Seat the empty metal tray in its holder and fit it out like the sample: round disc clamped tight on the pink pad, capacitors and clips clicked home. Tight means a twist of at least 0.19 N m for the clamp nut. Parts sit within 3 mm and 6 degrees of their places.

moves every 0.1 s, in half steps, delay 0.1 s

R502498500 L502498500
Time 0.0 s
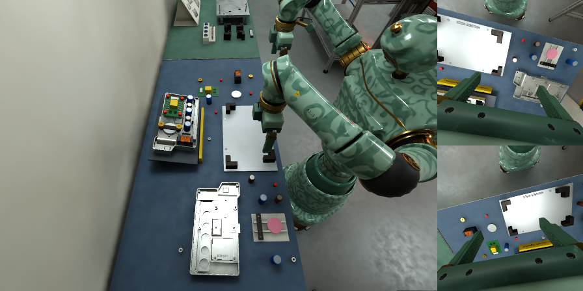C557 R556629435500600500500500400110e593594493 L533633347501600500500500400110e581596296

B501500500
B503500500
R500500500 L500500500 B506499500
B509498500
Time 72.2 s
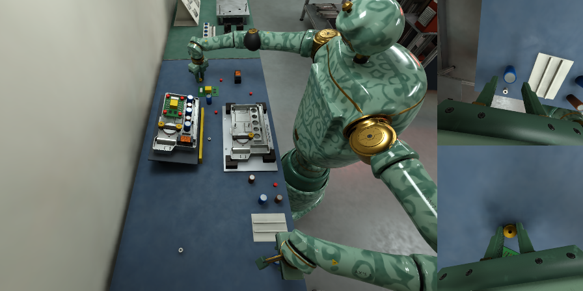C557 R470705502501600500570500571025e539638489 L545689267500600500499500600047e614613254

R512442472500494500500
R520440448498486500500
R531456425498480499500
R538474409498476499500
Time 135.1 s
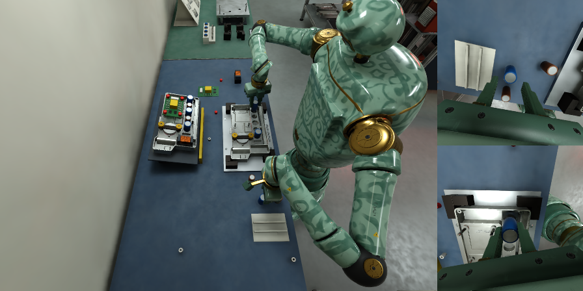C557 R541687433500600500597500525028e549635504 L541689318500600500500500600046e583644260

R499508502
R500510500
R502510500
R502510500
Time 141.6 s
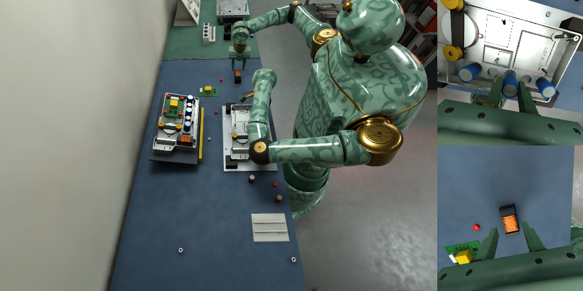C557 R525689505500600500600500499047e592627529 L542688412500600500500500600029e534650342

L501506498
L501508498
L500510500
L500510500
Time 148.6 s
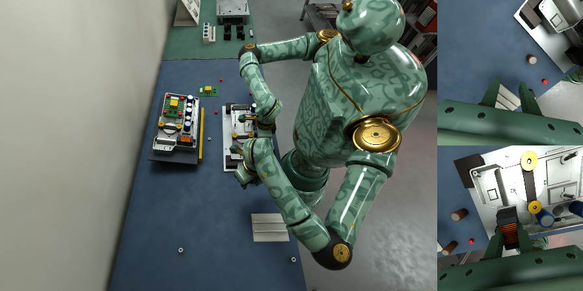C557 R540684374500600500501500600026e530629445 L525677325500600500587500550037e565642268

R502508500
R502508500
R502508500500502500500
R500508502
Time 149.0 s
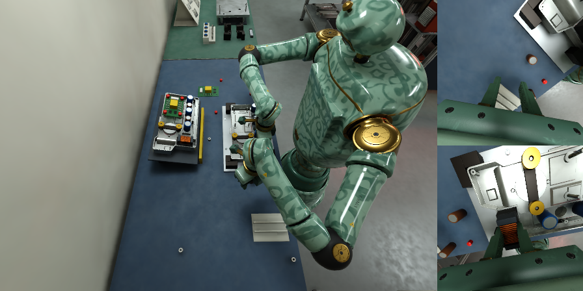C557 R540686373500600500501500600026e530631445 L525677325500600500587500550037e565642268

R500508502
R502506500
R502506500
R502508500
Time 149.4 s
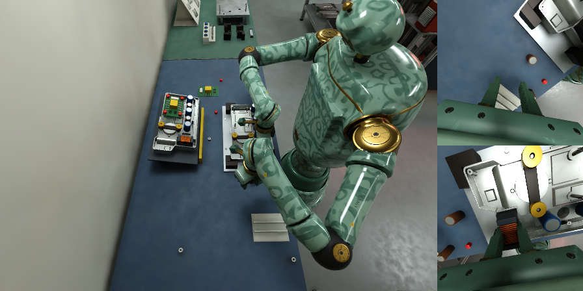C557 R540689373500600500502500600026e530632445 L525677325500600500587500550037e565642268

R500508502
R500506502
R502504500
hold
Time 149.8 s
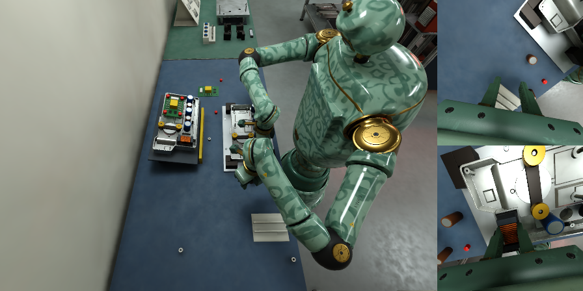C557 R540691374500600500502500600026e530634445 L525677325500600500587500550037e565642268

hold
hold
R500500502500500500515
R500500502500500500511
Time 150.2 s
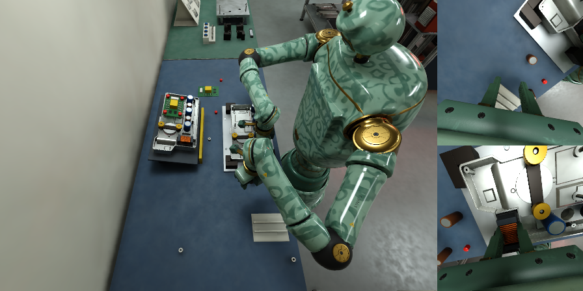C557 R540692373500600500501500600026e530634444 L525677325500600500587500550037e565642268

hold
hold
R502494500 L503502505
R500474502 L509508520
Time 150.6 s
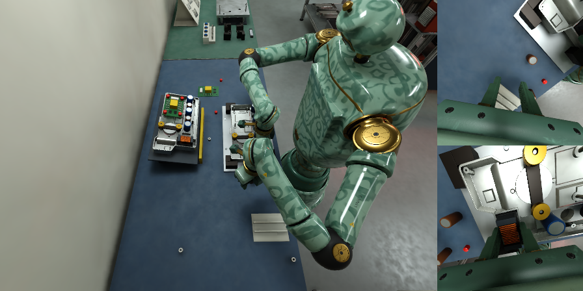C557 R540692374500600500502500600037e530634445 L525677325500600500586500550037e565642268

R498452507 L512516534500500500503
R488440528 L514522540
R478440553 L516526539
R467458576 L518528541
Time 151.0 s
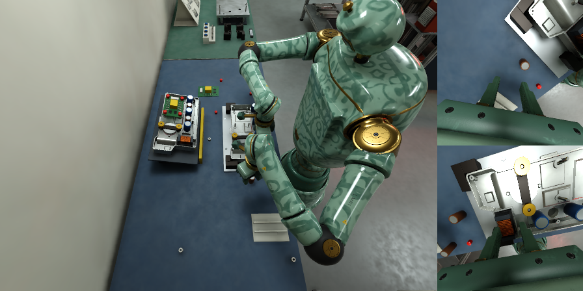C557 R539683376500600500501500600037e529628447 L527681331500600500586500550040e563645271

R462480589e505490589 L515528537
R459492594 L510524526
R459496594 L508522515
R459496594 L506522509
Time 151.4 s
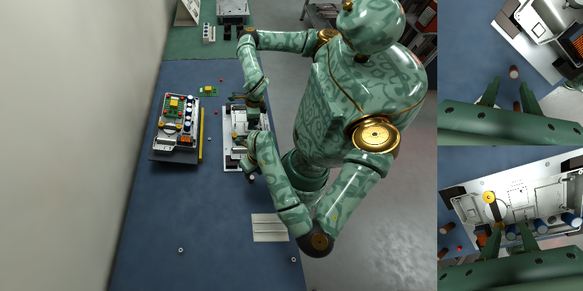C557 R530677395500600499501501600037e530624466 L530687338500600500586500550040e560649275

R459494594 L504520509
R459494594 L502510508
R459494594
R459494594
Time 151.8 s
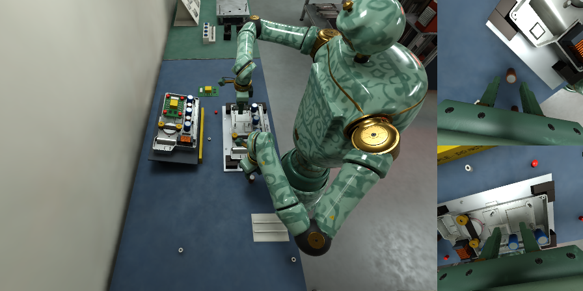C557 R520676418500600500501500600037e536622486 L531691340500600500586500550040e560653276

R459494594
R459496594
R459496596
R459494594 L502500500
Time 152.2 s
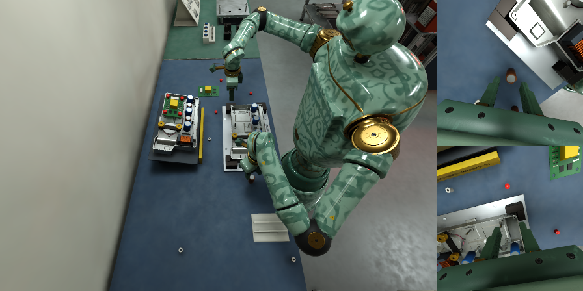C557 R511675439500600500501500600037e545620500 L531691340500600500586500550040e560652276

R459492594
R461494594
R461494594
R460496592500498502500
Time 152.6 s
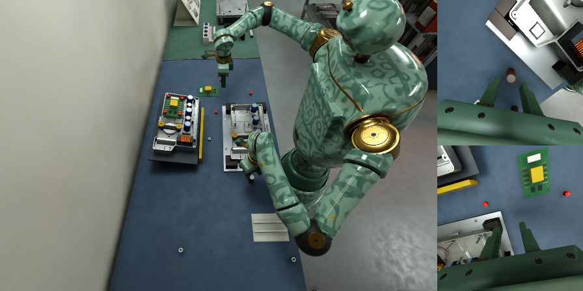C557 R502673460501600499501501600037e553618509 L531691340500600500586500550040e560653276

R464502583
R475516558
R486528528
R496522509
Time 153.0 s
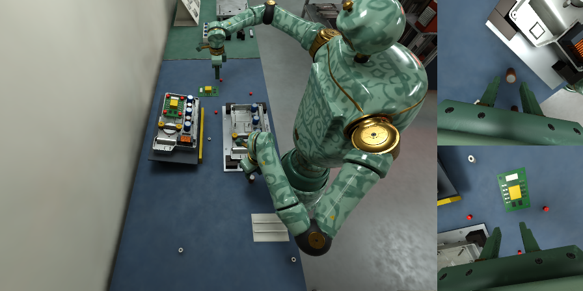C557 R496676475500600499500501600037e557619512 L531691340500600500586500550040e560653276

hold
hold
hold
hold
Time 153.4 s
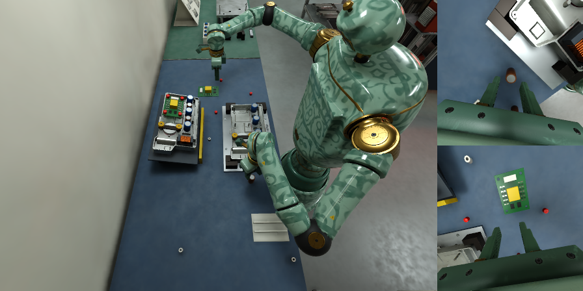C557 R496678475500600500500500600037e557620512 L531691340500600500586500550040e560653276

L500502500
L502520500500502500500
L504538501
L504542501e518538506
L504536499500500500496
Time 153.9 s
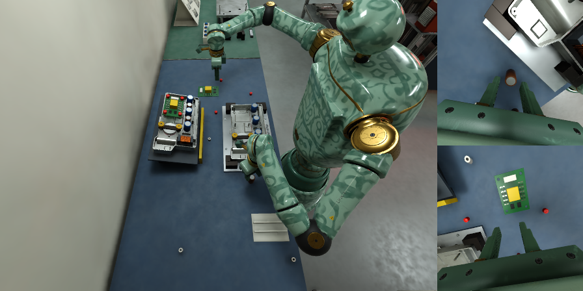C557 R495678475500600500500500600037e557620512 L531696340500600500587500550040e562656277

L502522500
L500510500
hold
hold
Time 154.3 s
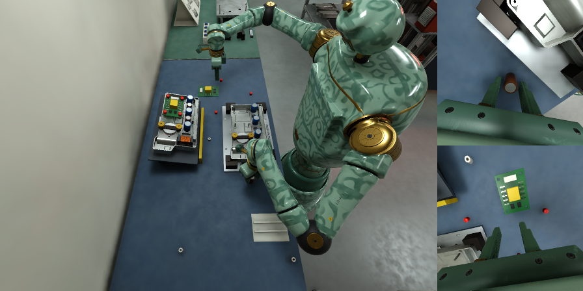C557 R495678475500600500500500600037e557620512 L532701340500600500587500550036e564660278

L502498500500500502478
hold
L500500500
hold
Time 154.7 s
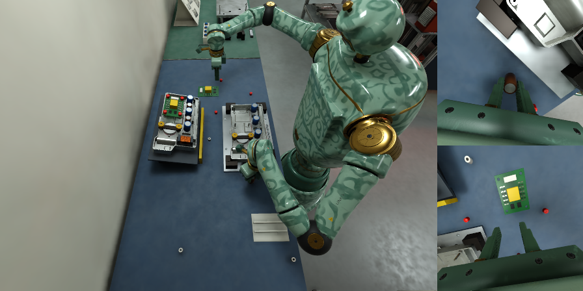C557 R495678475500600500500500600037e557620512 L532701340500600500587500550024e565661277

L500496502
L500480500
L502458500
L502432500
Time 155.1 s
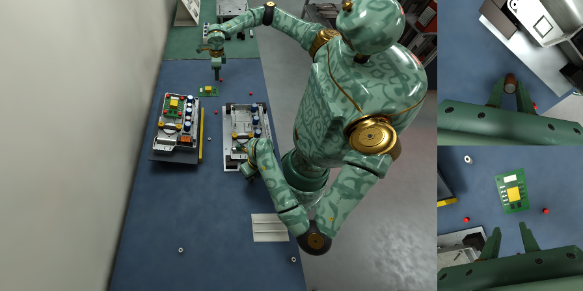C557 R495678475500600500500500600037e557620512 L531698340499600500587500550023e564659277

L500414502
L503408514
L508414531
L510440559
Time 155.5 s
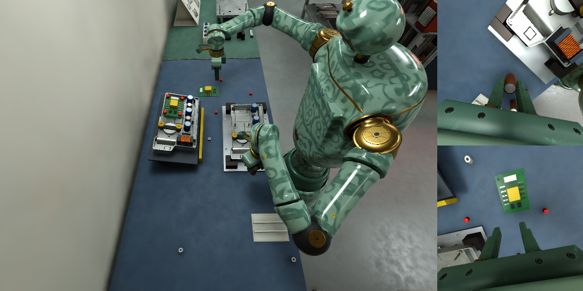C557 R495678475500600500500500600037e557620512 L532680342499600500587501549023e557646276

L514468583501500498500
L517486595
L518496599e443496586
L518498599e448500593
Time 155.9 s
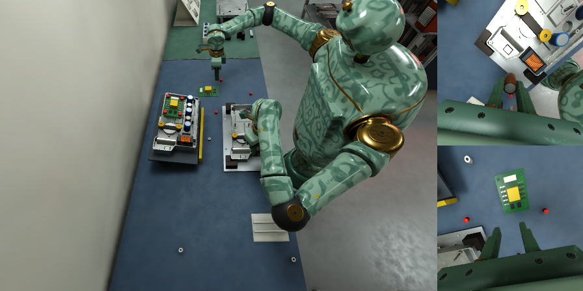C557 R495678475500600500500500600037e557620512 L535674360500600500587500549023e544638289

L518498599e455498595
L518500599e464496597
L518500599e472496595
L518502599e479500600
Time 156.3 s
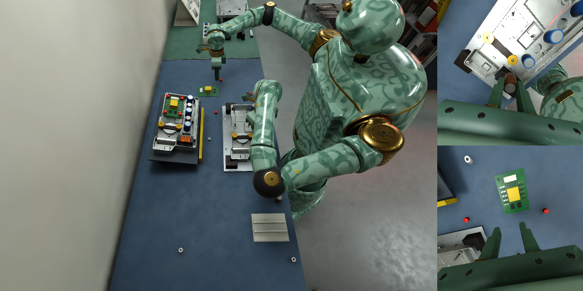C557 R495678475500600500500500600037e557620512 L539674382500600499587500549023e533637309

L517510595e488510595
L514536577e500534576
L511560553e510556549
L507560527e514560523
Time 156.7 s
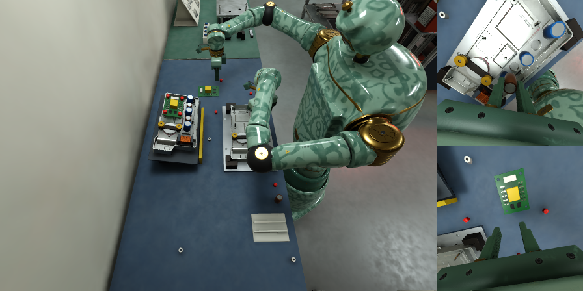C557 R495678475500600500500500600037e557620512 L542678399500600499587500549023e530639329

L502548508e515550504
L500528500
hold
hold
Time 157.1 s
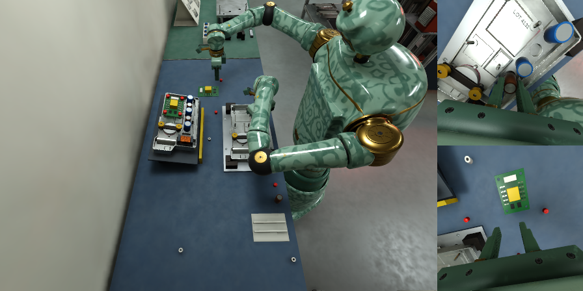C557 R495678475500600500500500600037e557620512 L542688402500600500587500549023e533649332

hold
L502502500
L500504500498500500500
L500506498
L500508500
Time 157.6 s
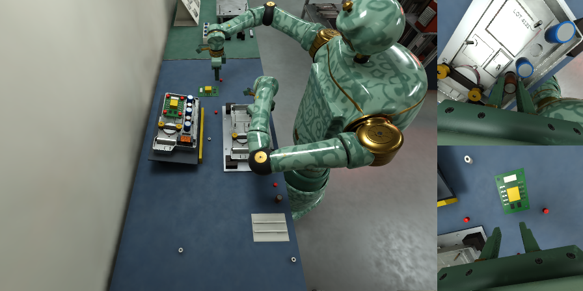C557 R495678475500600500500500600037e557620512 L542689402500600500587500549023e533649332

L502510500
L502510500
L502512500
L500512500
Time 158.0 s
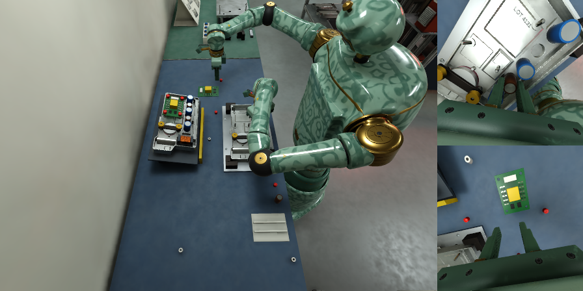C557 R495678475500600500500500600037e557620512 L542691402500600500587500549023e534651332

L500510500
L500512500
L500512500
L500514500
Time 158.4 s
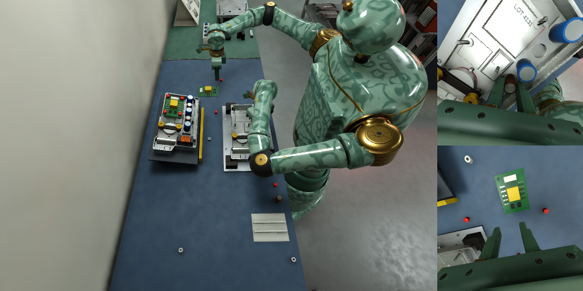C557 R496678475500600500500500600037e557620512 L542693402500600500587500549023e534653332

L500516500
L500514500
L500512500
L500510500
L500506500
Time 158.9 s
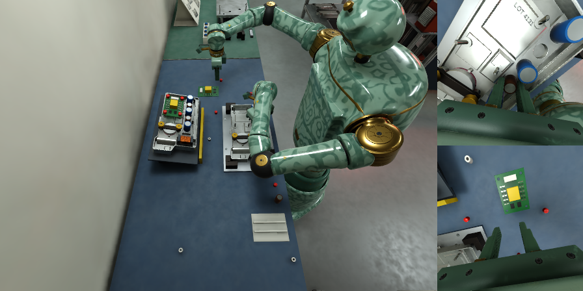C557 R496678475500600500500500600037e557620512 L542694402500600500587500550023e535654332

L500502500
L500500500
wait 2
L500500500500500502515
L500500500500500500509
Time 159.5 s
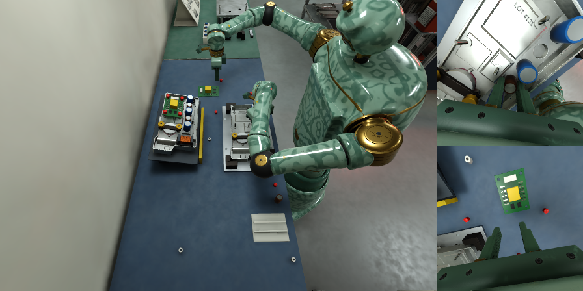C557 R496678475500600500500500600037e557620512 L542694402500600500587500550023e535653332

hold
hold
R500498490 L502486500
R497498472501500504500 L502464500
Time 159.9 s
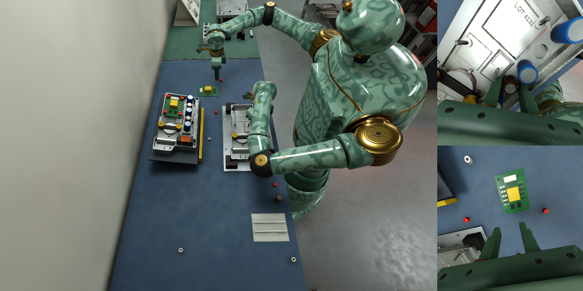C557 R495678475500600500500500600037e557620512 L542694402500600500587500550032e535654332

R496502448501500506500 L503444487500498502500
R492510424500500508500 L504430466500494500500e483442471
R490516406500500510497 L508440440502488500500
R491520401501500512497 L511466417500480500500
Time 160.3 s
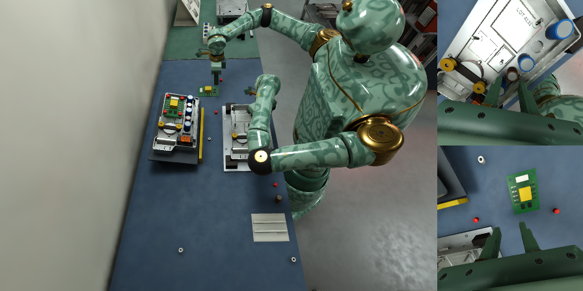C557 R494679465496600500500500600037e553621509 L543683399500600500586500551032e532644329

R493520401498500511500 L507486402500476498500
R491520401498500511500 L502496397500474498500
R489520402499500513500 L495500394498474499500e534498393
R491518401499500513500 L487500396498474499500
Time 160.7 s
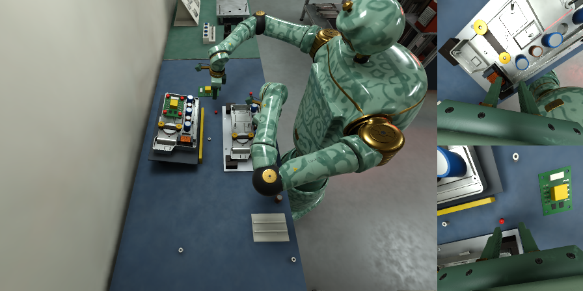C557 R491683443488599501501500600034e544624498 L544678379499600501576500565032e534638309

R491518401498500511500 L481500397500474498500
R491518401499500513500 L480500398500476500500
R491520403501500512497 L481500396498478500500
R491520403501500512500 L481500396498480499500
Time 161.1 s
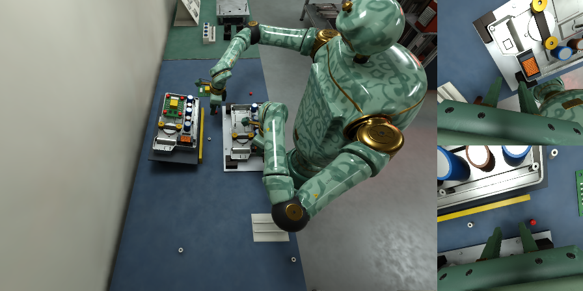C557 R489687421479598500501500600034e535628484 L540678357500600501563499578032e545638286

R490520406499500513500 L483500397498480499500
R490520408499498513500 L492500397498480500500
R493526428498498511500 L502500397500480500500
R496534460499500506500 L508500397500482500500
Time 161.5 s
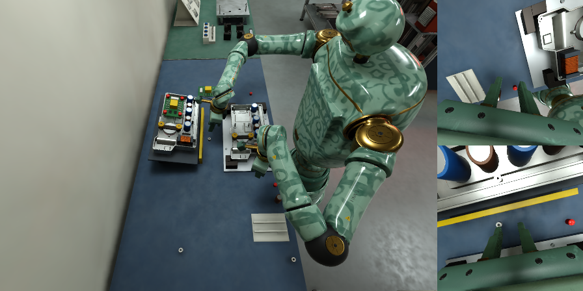C557 R486692400471596501501500600031e530632466 L536678334500600500550500587032e563636268

R498530484 L514498398498482500500
R500514498 L521498400498482500500
L530500402498482500500
L539500404498480500500
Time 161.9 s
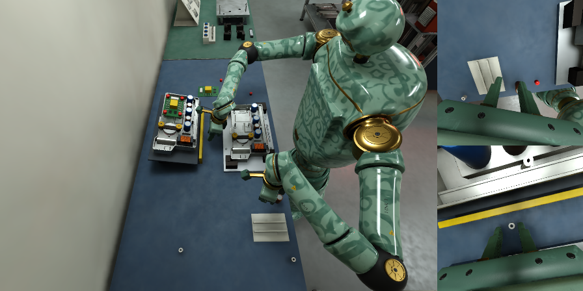C557 R486698395469595501501500600031e530636460 L539678314500600501539499592032e586630257

L545498405498480500500
L550498408500480500500
L550498410500478500497
L551498412500476500500
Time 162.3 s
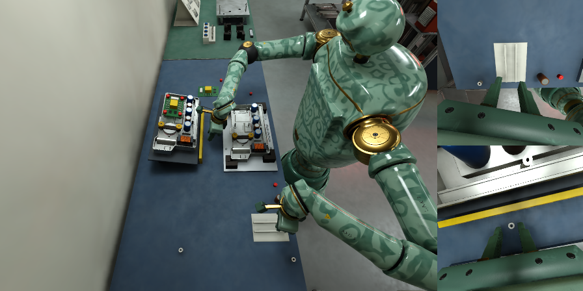C557 R486698395469595500501500600031e530636460 L549679291500600500523500597032e611618254

L549508412500476500500
L545522415498476500500
L535546434498480499500
L518572465
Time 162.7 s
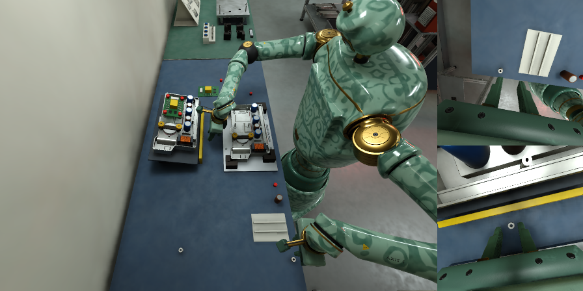C557 R486698395469595500501500600031e530636460 L558680274500600501507499600029e628609258

L507580488e486522491
L501566498
L500540502
L500516502
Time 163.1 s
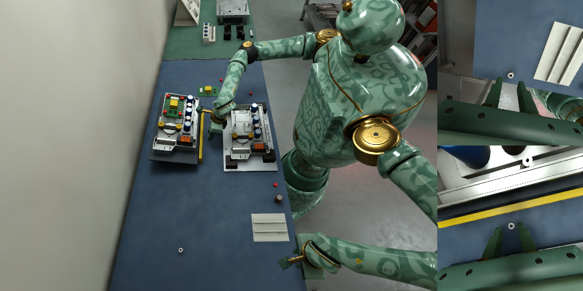C557 R486698395469595500501500600031e530636460 L561696267500600500500500600029e627612257

hold
hold
hold
R496514501
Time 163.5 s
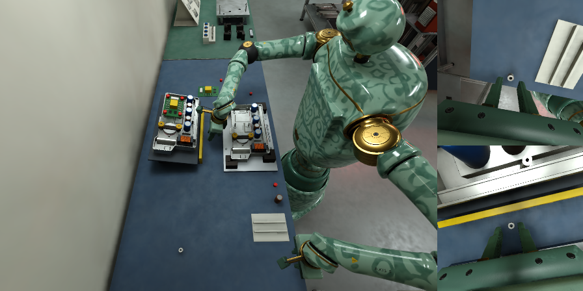C557 R486698395469595500501500600031e530636460 L561699267500600500500500600029e626612257

R493530504
R495532503
R499524502500500500493
R500516500
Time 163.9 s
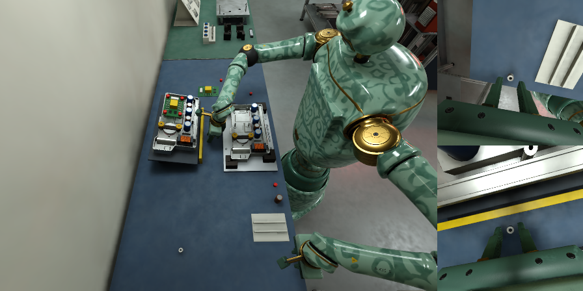C557 R484704395469595501501500600031e531639460 L561698267500600500500500600029e626612257

R500508500
hold
hold
R500498502500500500476
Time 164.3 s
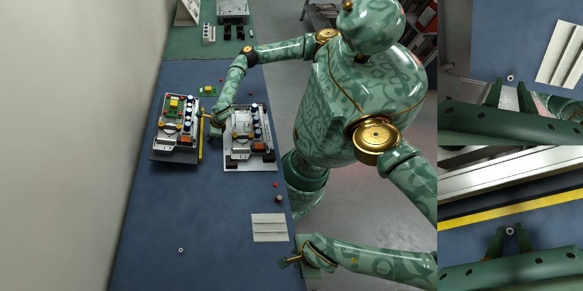C557 R484706395469595501501500600024e531640459 L561698267500600500500500600029e626612257

hold
R500500500
hold
R502496500
R505476505
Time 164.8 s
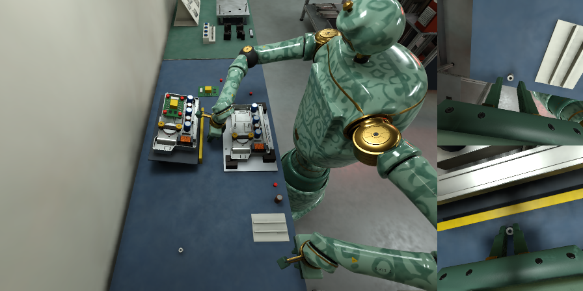C557 R484706395469595501501500600013e531640459 L561698267500600500500500600029e626612257

R511456512
R530448532
R550448554
R560450568
